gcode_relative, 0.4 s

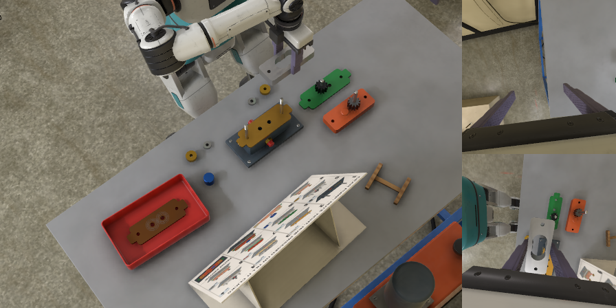R 386 -52 1096, 0 0 -100, 100 -5 0, 56. L 494 453 1059, 0 0 -100, 0 -100 0, 128. Base. Camera 1082 -727 2562, -36 24 -90, 65 76 -6

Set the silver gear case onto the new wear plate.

T1 G91 G1 X24.4 Y-63.2 Z0.1 A0.0 B0.0 C0.0 S45.6
